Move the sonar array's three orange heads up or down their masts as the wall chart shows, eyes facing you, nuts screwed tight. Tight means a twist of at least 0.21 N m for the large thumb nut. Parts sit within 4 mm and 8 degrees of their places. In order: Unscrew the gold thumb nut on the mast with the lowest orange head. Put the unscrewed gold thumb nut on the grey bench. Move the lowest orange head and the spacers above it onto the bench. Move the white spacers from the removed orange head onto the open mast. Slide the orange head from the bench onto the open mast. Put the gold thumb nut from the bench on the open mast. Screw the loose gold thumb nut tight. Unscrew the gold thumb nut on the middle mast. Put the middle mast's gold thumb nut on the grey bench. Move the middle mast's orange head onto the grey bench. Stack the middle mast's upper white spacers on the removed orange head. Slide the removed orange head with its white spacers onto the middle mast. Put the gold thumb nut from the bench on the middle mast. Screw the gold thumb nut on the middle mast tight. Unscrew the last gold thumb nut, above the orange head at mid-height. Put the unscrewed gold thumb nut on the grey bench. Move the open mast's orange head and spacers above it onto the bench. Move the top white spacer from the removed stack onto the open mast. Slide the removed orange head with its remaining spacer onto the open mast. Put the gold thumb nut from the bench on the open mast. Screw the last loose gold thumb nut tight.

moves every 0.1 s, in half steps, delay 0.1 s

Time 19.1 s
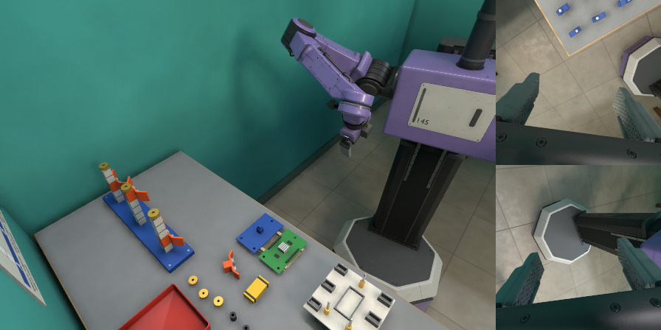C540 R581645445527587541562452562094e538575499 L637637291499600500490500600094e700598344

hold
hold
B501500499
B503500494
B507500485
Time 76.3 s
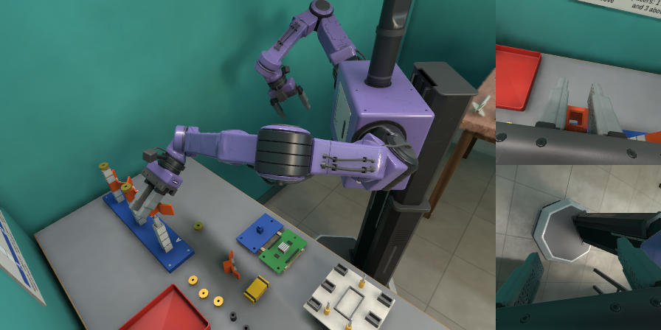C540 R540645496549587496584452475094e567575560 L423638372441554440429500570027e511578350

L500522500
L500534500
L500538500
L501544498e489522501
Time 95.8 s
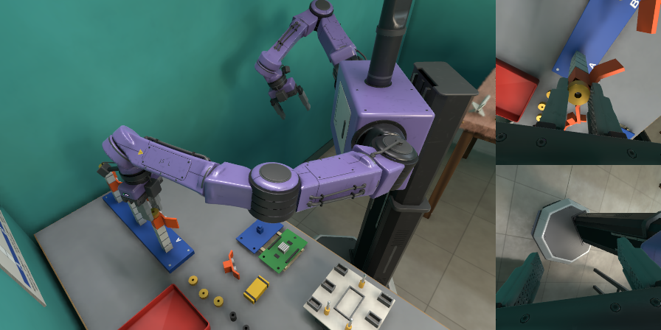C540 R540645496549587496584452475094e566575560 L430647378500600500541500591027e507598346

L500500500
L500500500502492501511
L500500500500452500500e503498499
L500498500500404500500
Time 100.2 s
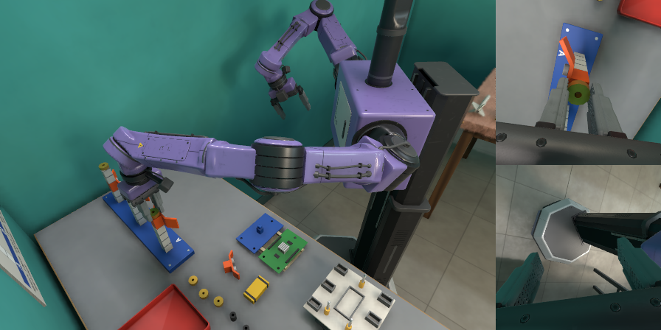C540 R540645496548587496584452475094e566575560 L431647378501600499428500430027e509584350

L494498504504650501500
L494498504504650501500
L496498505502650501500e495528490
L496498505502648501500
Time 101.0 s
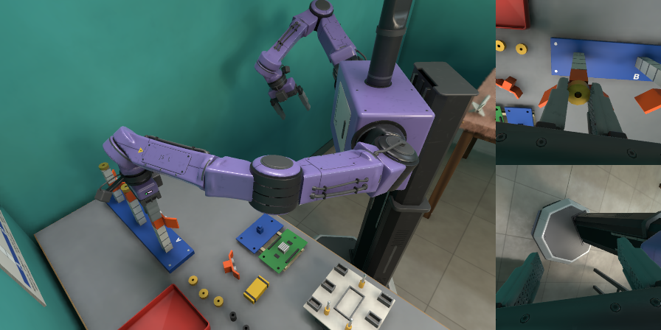C540 R540645496549587496584452475094e566575560 L430647378500600500446500584027e508593346

L499498504502648501500
L499498502502640501500
L499498502502600501500e499520496
hold
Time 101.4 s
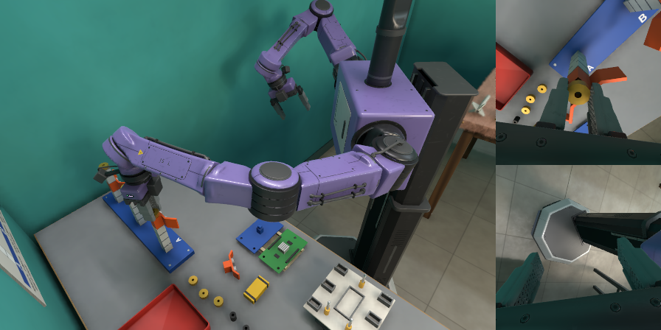C540 R540645496549587496584452475094e567575560 L430647378500600500529500596027e507597346

L499498502502516501500
hold
hold
L499498502502452501511
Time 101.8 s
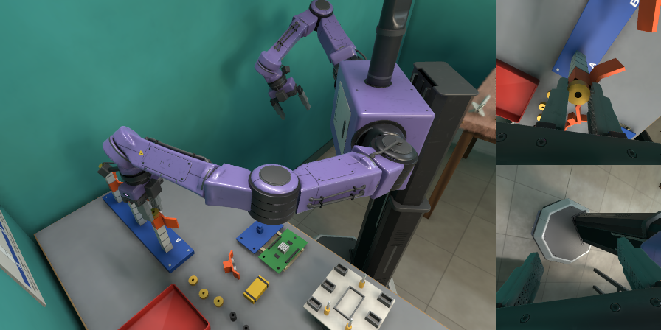C540 R540645496549587496584452475094e566575560 L430647378500600500541500591027e507599345

L500498500502402501500
L500498500500364500500e503478503
L501500498500356500500
L500500500500354500500
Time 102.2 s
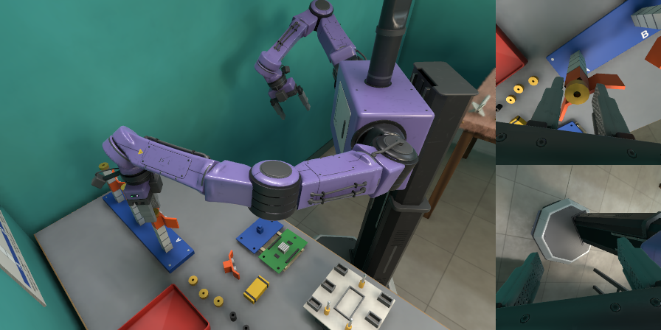C540 R540645496549587496584452475094e566575560 L430647378500600500486500599038e507596346

L500500500500354500500e503478505
L500500500500354500500
L500500500500354500500
L500500500500354500500e502478507
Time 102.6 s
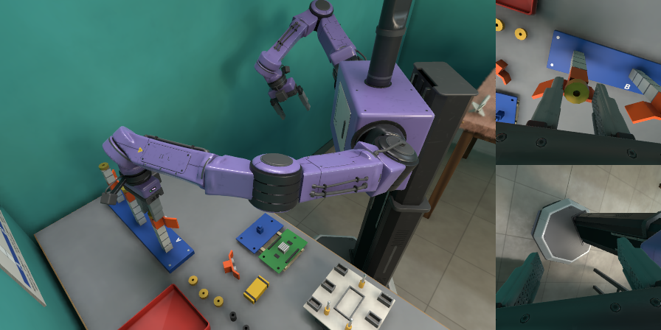C540 R540645496549587496584452475094e567575559 L430647378500600500415500552038e508592346

L500498500500354500500
L500498500500354500500
L501500498500354500500e500476513
L500500500501354498500
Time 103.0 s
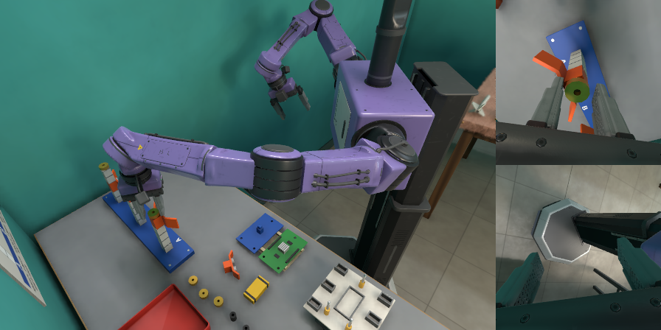C540 R540645496549587496584452475094e566575559 L430647378500600500406500467038e508588348

L500500500501354498500
L500498500500354500500e503476516
L500498500500354500500
L500498500500354500500
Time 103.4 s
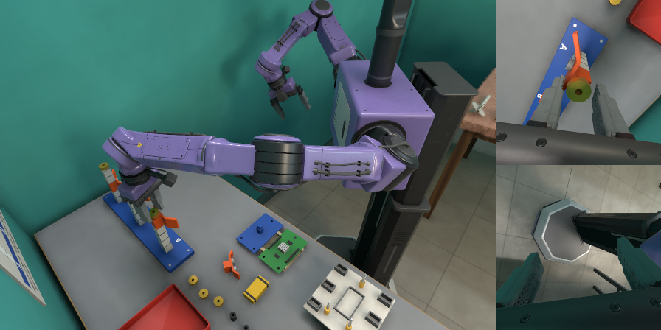C540 R540645496549587496584452475094e566575560 L430647378500600500466500406038e509583351

L500500500500354500500e502478520
L500500500500354500500
L502500501500354500500
L500498500500354500500e503478524
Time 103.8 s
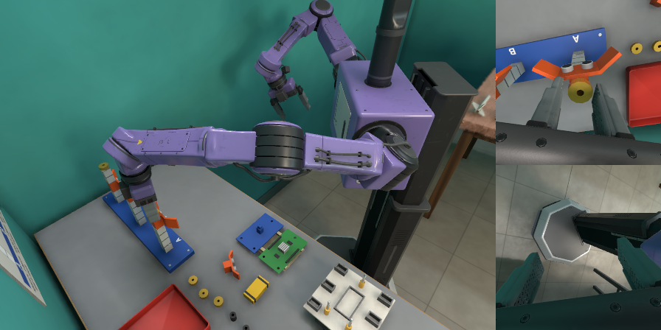C540 R540645496549587496584452475094e566575559 L430647378500600500551500414038e509579354

L500498500500354500500
L501500498500354500500
L500500500500354500500
L500500500500354500500e503484528
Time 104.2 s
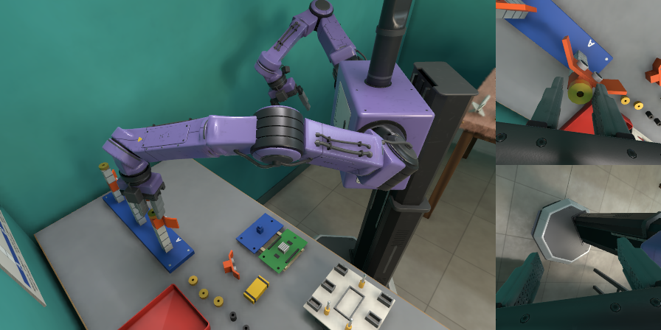C540 R540645496549587496584452475094e566575559 L430647378500600500599500485038e510575359

L500498500500370500462
L500498500500452500500
L498498499499546502500
L498498499500618500500e499514472
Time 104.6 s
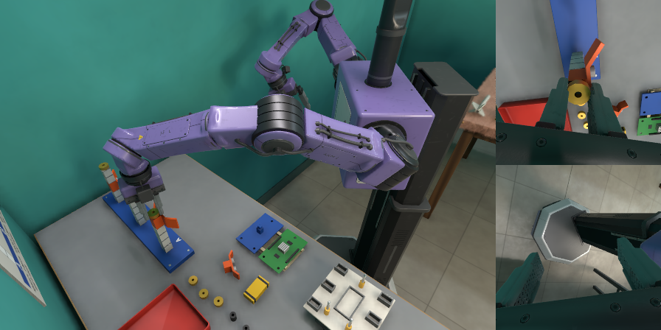C540 R540645496549587496584452475094e567575559 L430647378500600500590500543027e510573363

L498500499500642500500
L496500499502648501500
L496500499502650501500
L496500499502650501500e495526469
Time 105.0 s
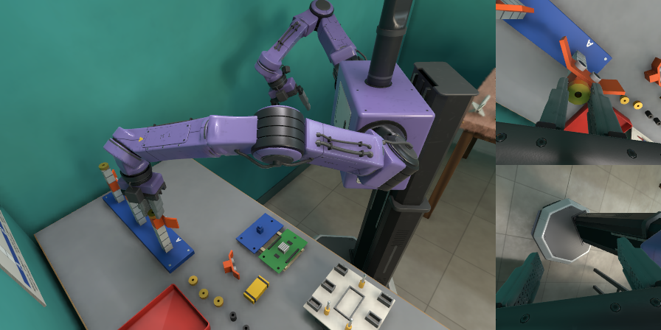C540 R540645496548587496584452475094e566575560 L430647378500600500593500464027e510575359

L496500499502650501500
L496500501502648501500
L496500501502648501500e495528475
L494500500502650501500
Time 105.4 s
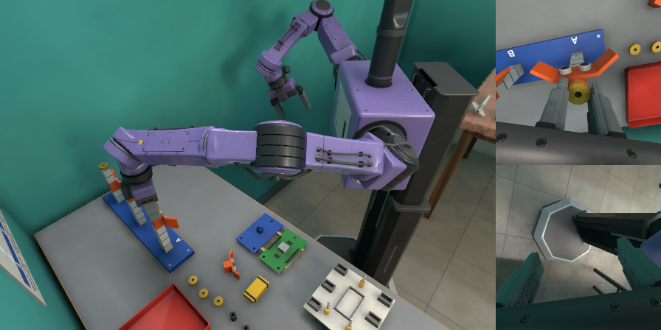C540 R540645496548587496584452475094e567575560 L431647378501600500530500405027e509579354

L494500500502650501500
L494500500502650501500
L495500503502648501500e498528480
L495500503502648501500
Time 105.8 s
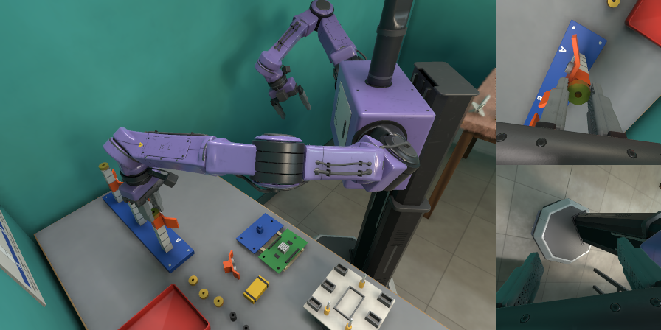C540 R540645496548587496584452475094e566575560 L431647378501600499445500416027e509583351

L495500503502648501500
L495500503502650501500e496528486
L495500503502650501500
L497500503503650499500
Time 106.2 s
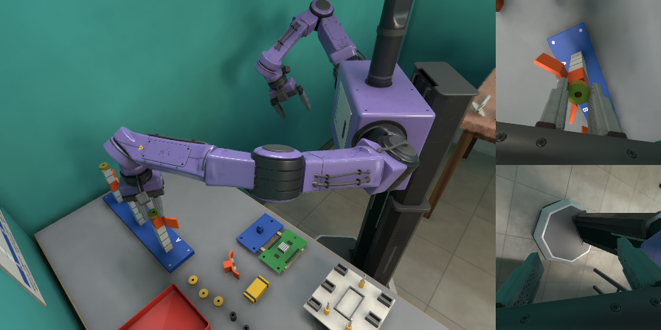C540 R540645496548587496584452475094e566575560 L430647378500600499401500489027e508588348

L497500503503650499500e496530492
L497500503503650499500
L497500503502648501500
L497500503502648501500
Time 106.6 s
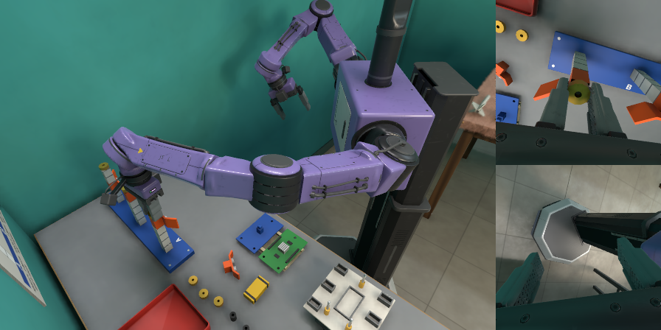C540 R540645496549587496584452475094e566575560 L430647378501600500429501571027e508593346

L497500503502648501500e497526495
L497500503502650501500
L497500501502642501500
L497498501502600501500
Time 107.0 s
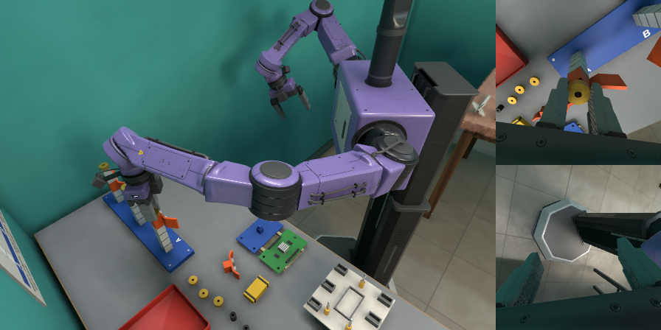C540 R540645496548587496584452475094e566575560 L430647378500600499509501600027e507596346

L497498501502552501500
hold
hold
hold
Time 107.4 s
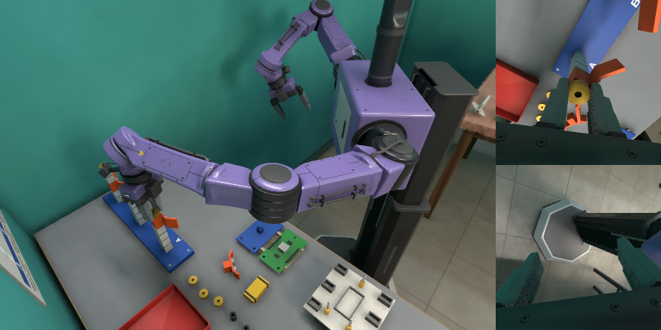C540 R540645496549587496584452475094e566575560 L430647378500600499541500591027e507598345

L500500500500500500500
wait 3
L497500501502454501511
L497500501502404501500
L498498499500366500500e503478505
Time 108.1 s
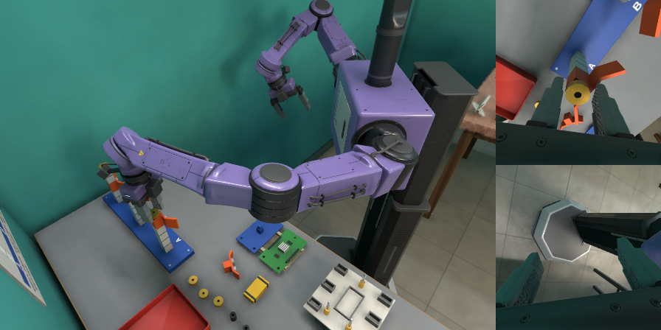C540 R540645496549587496584452475094e566575560 L430647378500600500528500596038e507598345

L501498498500356500500
L501498498500354500500
L500498500500354500500e503480505
L500500500500354500500
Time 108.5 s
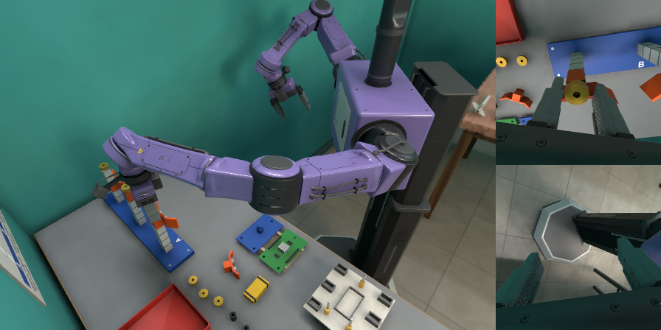C540 R540645496549587496584452475094e566575560 L430647378500600500445500584038e507593346

L500500500500354500500
L500500500500354500500
L502498501501354498500e503476511
L503498499501354498500
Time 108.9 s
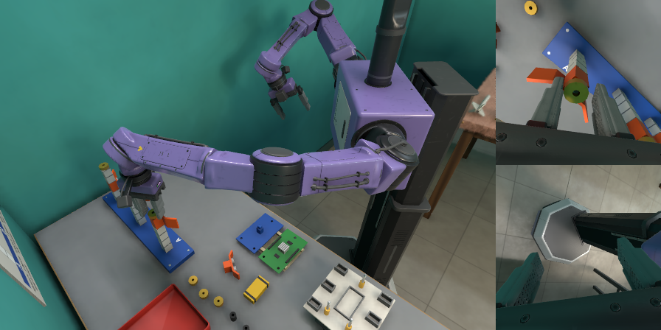C540 R540645496549587496584452475094e566575560 L430647378500600500401500511038e508589347

L500498500500354500500
L500500500500354500500e502476513
L500500500500354500500
L500500500500354500500
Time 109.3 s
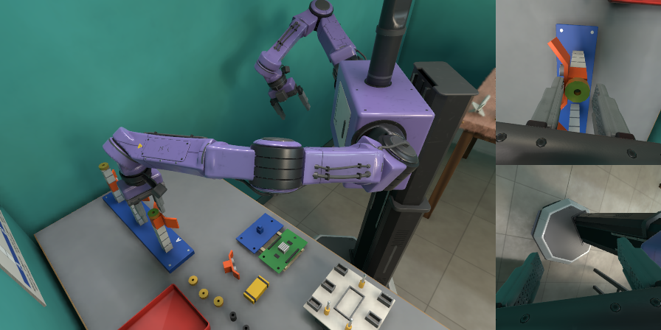C540 R540645496549587496584452475094e566575560 L430647378500600500429500430038e509585350

L500500500500354500500e500478519
L500498500500354500500
L500498500501354498500
L501500498501354498500e503478522
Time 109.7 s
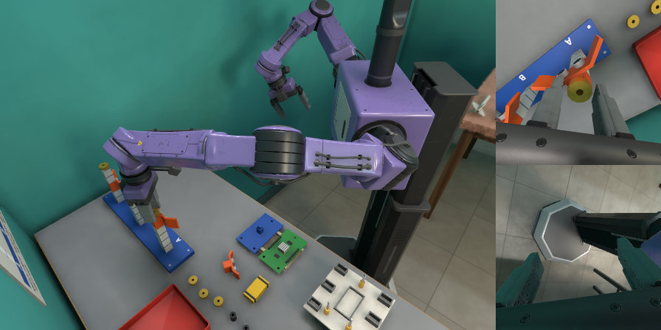C540 R540645496549587496584452475094e566575560 L430647378500600500510500400038e509581353

L500500500500354500500
L502500501500354500500
L500498500500354500500e505480525
L500498500500354500500
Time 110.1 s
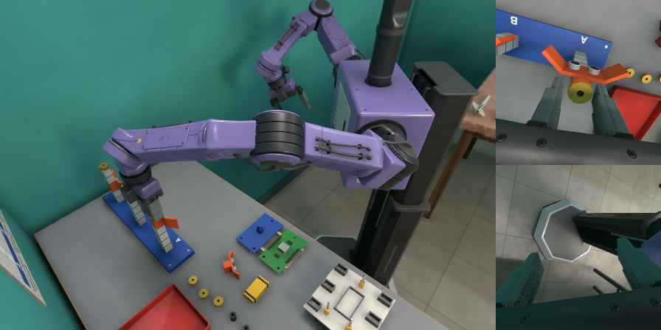C540 R540645496549587496584452475094e566575560 L430647378500600500583500445038e509576357

L500498500500354500500
L500500500500354500500e503482530
L500500500500370500462
L500500500500452500500
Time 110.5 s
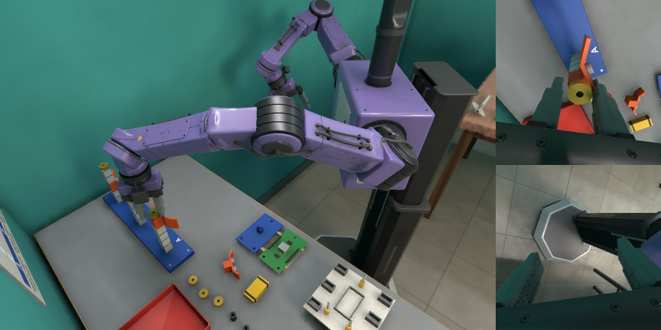C540 R540645496549587496584452475094e566575560 L430647378500600500596500529038e510573362

L498500499500546500500
L498500499500616500500e499514472
L499500497499642502500
L497500497500646500500
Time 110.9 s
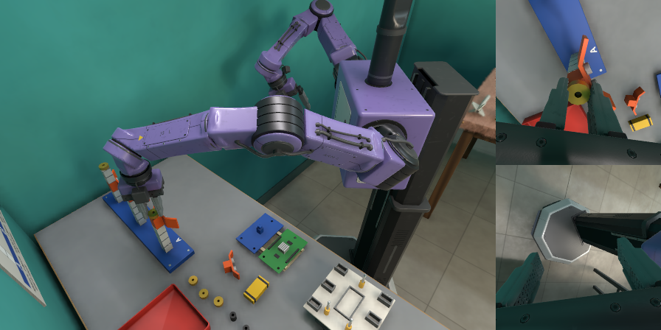C540 R540645496548587496584452475094e566575560 L430647378500600500600499507027e510573362

L496500499500648500500e498524468
L496500499500648500500
L494500498502648501500
L494500498502648501500
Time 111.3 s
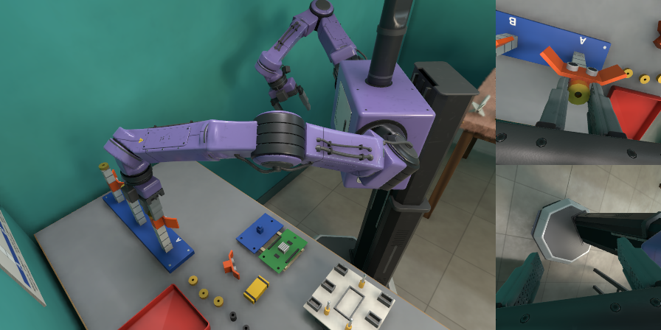C540 R540645496548587496584452475094e566575560 L431647378501600500569499428027e510577357

L494500498502648501500e496528473
L494500500501648503500
L494500500502648501500
L494500500502648501500
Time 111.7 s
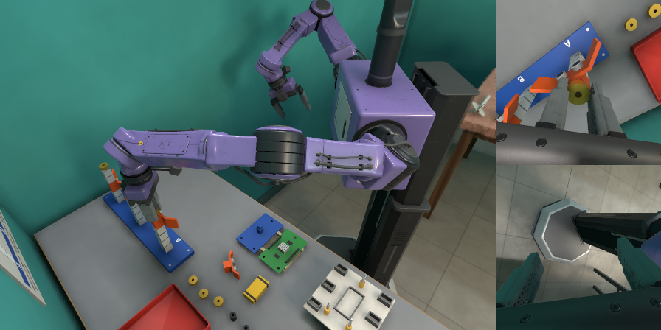C540 R540645496548587496584452475094e566575560 L431647378501600500488500401027e509581353

L493500502502644501500e495528482
L493500502502626501500
L495500503502604501500
L495500503502590501500
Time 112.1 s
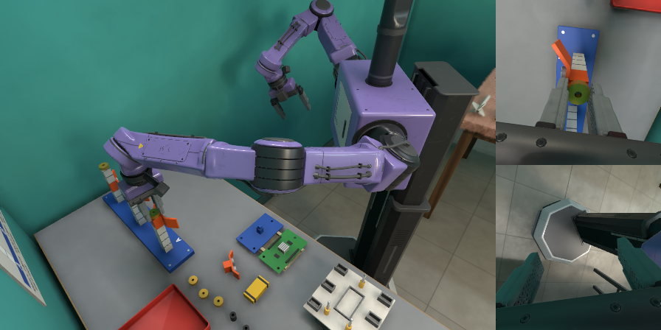C540 R540645496548587496584452475094e566575560 L431647378501600499420500440027e508585350

L495500503502582501500
L495500503502566501500
L495500503502548501500
L499500502500484500500
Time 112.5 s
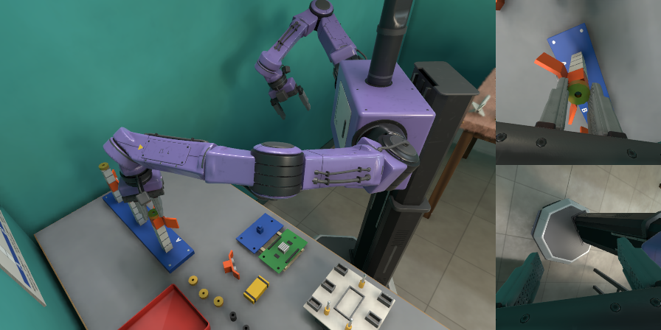C540 R540645496548587496584452475094e566575560 L430647378501600499402500479027e508587349

hold
hold
hold
hold
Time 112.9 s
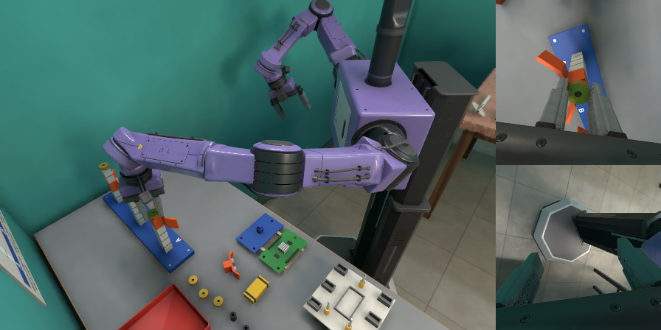C540 R540645496549587496584452475094e566575560 L430647378501600499405500470027e508586349

L497500501500498500519
hold
hold
hold
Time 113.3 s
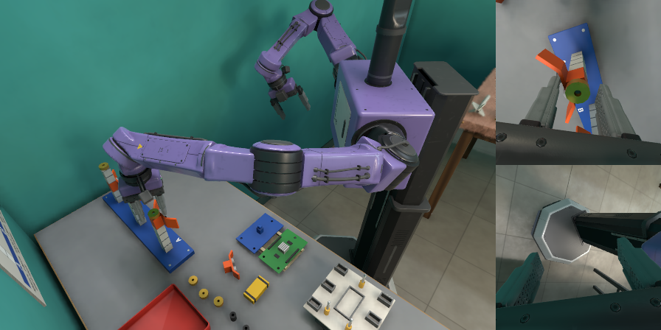C540 R540645496549587496584452475094e566575560 L430647378501600499405500469046e508586349

L501492498
L502472501
L502458501500510500500
L506460502500530500500
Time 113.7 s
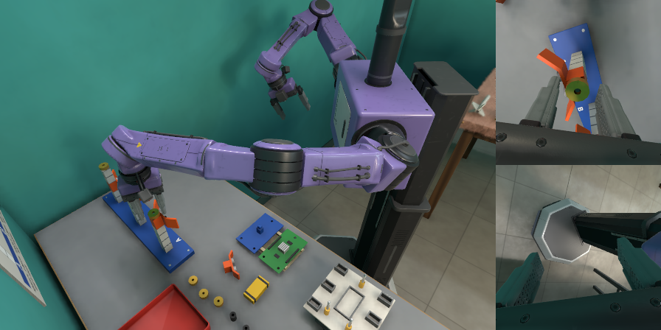C540 R540645496549587496584452475094e566575560 L430645378501600499405500469046e508585349

L508472502500560500500e506502487
L509484499500590500500e504512480
L507490498500612500500e505518478
L507492498500624500500e502518482
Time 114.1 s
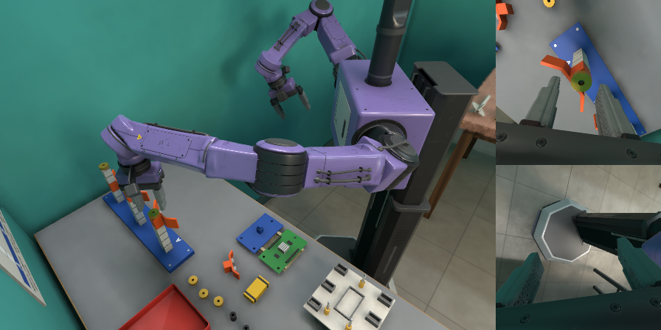C540 R540645496549587496584452475094e566575560 L431640378500600499400500507046e509585348

L511494499500628500500e502518480
L513494500500628500500e505520478
L513494498500628500500e505520478
L513496498500628500500e504520480
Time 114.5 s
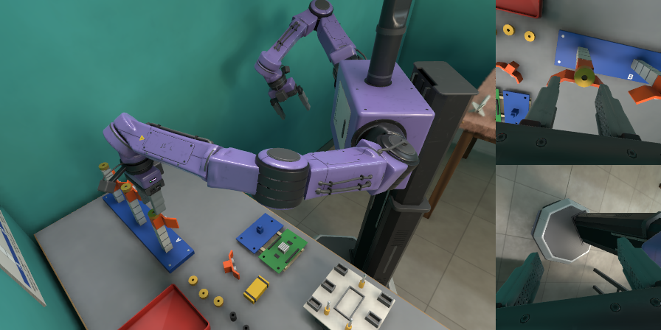C540 R540645496549587496584452475094e566575560 L433639378500600499434500575046e510588344

L513494498501628498500e504520482
L513496498501628498500e503520484
L513494498500630500500e504524482
L513496498500630500500
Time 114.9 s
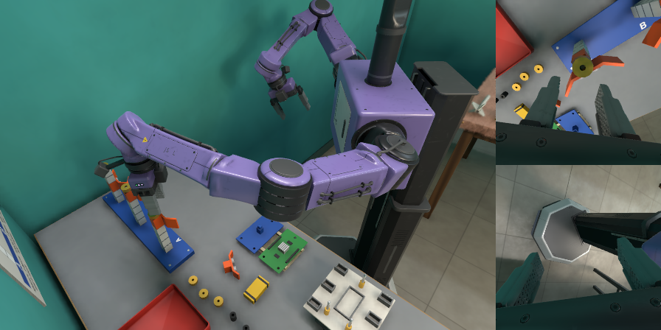C540 R540645496549587496584452475094e566575560 L435638377500600500505500600046e510591341

L513494498500628500500
L513494498501628498500
L511496499501608498500
L506496500500568500500e497516497
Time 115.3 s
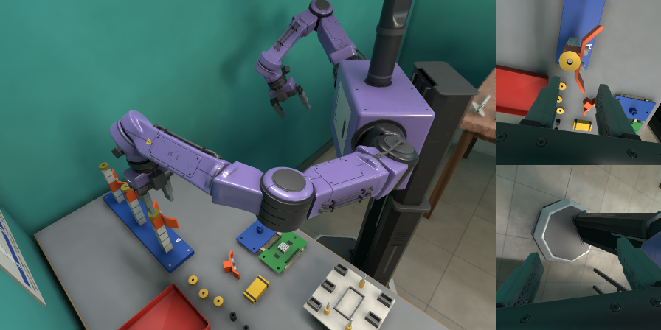C540 R540645496549587496584452475094e566575560 L438637377500600500574500567046e511595338

hold
L500500500500506500500
hold
hold
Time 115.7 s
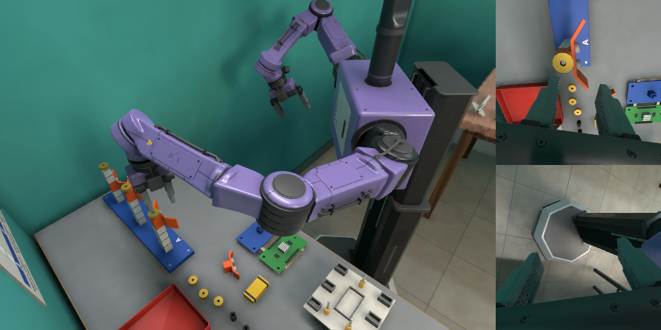C540 R540645496549587496584452475094e566575560 L438637377500600500586500551046e511597338

L502500501 B500500496
B500500483
B500500466
R501500503 L499498504 B500500455
